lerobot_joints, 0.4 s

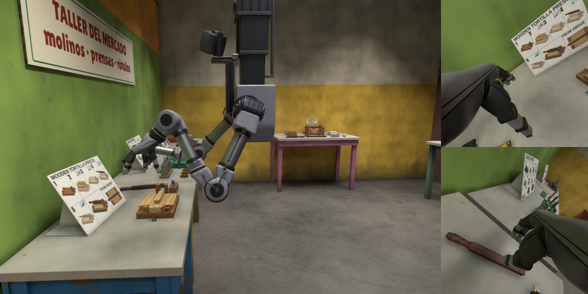R joints 37 4 64 -32 -88 76, 623 -402 139, 8 2 -100, 19 -98 0, 42, tips 15 19 124, 23 75 125, 5 75 125, -11 40 66, -27 38 59. L joints 21 16 135 17 -115 13, 464 308 302, 4 -1 -100, -100 0 -4, 96, tips 15 12 123, 26 -106 124, 5 -106 125, -16 -106 122, -40 -102 103. Torso joints 518. Base. Camera 203 1360 566, -4 -99 -17, -100 4 -1
{"right_j1.pos": 37.1, "right_j2.pos": 3.5, "right_j3.pos": 64.4, "right_j4.pos": -32.1, "right_j5.pos": -87.9, "right_j6.pos": 75.9, "right_grip.pos": 43, "right_thumb_x.pos": 15.3, "right_thumb_y.pos": 18.8, "right_thumb_z.pos": 124.2, "right_index_x.pos": 23.1, "right_index_y.pos": 75.4, "right_index_z.pos": 125.4, "right_middle_x.pos": 5.0, "right_middle_y.pos": 75.3, "right_middle_z.pos": 125.2, "right_ring_x.pos": -11.3, "right_ring_y.pos": 40.3, "right_ring_z.pos": 66.1, "right_little_x.pos": -27.1, "right_little_y.pos": 37.8, "right_little_z.pos": 59.5, "left_j1.pos": 20.9, "left_j2.pos": 16.1, "left_j3.pos": 135.2, "left_j4.pos": 17.4, "left_j5.pos": -115.3, "left_j6.pos": 13.0, "left_grip.pos": 100, "left_thumb_x.pos": 15.1, "left_thumb_y.pos": 12.1, "left_thumb_z.pos": 123.1, "left_index_x.pos": 25.9, "left_index_y.pos": -105.6, "left_index_z.pos": 124.4, "left_middle_x.pos": 5.0, "left_middle_y.pos": -106.4, "left_middle_z.pos": 125.3, "left_ring_x.pos": -16.1, "left_ring_y.pos": -106.4, "left_ring_z.pos": 121.7, "left_little_x.pos": -39.7, "left_little_y.pos": -102.1, "left_little_z.pos": 103.1, "t1.pos": 517.7, "forward.pos": 0.0, "left.pos": 0.0, "turn_left.pos": 0.0}

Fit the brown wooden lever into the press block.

{"right_j1.pos": 41.0, "right_j2.pos": 3.0, "right_j3.pos": 43.9, "right_j4.pos": -34.1, "right_j5.pos": -76.4, "right_j6.pos": 80.9, "right_grip.pos": 43, "right_thumb_x.pos": 15.3, "right_thumb_y.pos": 18.6, "right_thumb_z.pos": 124.2, "right_index_x.pos": 23.4, "right_index_y.pos": 75.0, "right_index_z.pos": 125.4, "right_middle_x.pos": 5.0, "right_middle_y.pos": 75.4, "right_middle_z.pos": 125.2, "right_ring_x.pos": -11.3, "right_ring_y.pos": 40.3, "right_ring_z.pos": 66.2, "right_little_x.pos": -27.4, "right_little_y.pos": 37.8, "right_little_z.pos": 59.6, "left_j1.pos": 20.9, "left_j2.pos": 16.1, "left_j3.pos": 135.2, "left_j4.pos": 17.4, "left_j5.pos": -115.3, "left_j6.pos": 12.9, "left_grip.pos": 100, "left_thumb_x.pos": 15.0, "left_thumb_y.pos": 11.9, "left_thumb_z.pos": 123.1, "left_index_x.pos": 25.9, "left_index_y.pos": -105.4, "left_index_z.pos": 124.4, "left_middle_x.pos": 5.0, "left_middle_y.pos": -106.2, "left_middle_z.pos": 125.3, "left_ring_x.pos": -16.1, "left_ring_y.pos": -106.3, "left_ring_z.pos": 121.7, "left_little_x.pos": -39.7, "left_little_y.pos": -102.0, "left_little_z.pos": 103.2, "t1.pos": 517.7, "forward.pos": -0.1, "left.pos": 0.1, "turn_left.pos": 0.0}
